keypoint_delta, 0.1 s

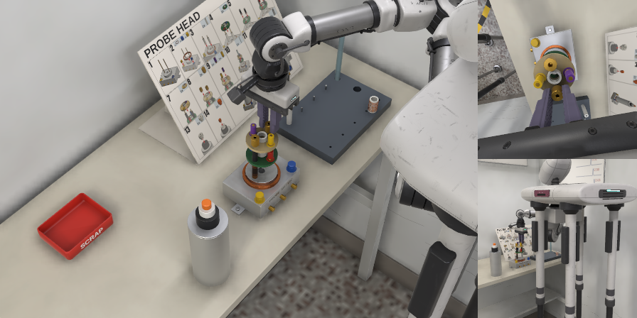R 48 1069 1022, 0 100 0, -78 0 62, 17. Base. Camera 1258, -1 76 65, 100 1 0

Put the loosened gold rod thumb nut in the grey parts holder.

R499500500502500518498500483 B500500500
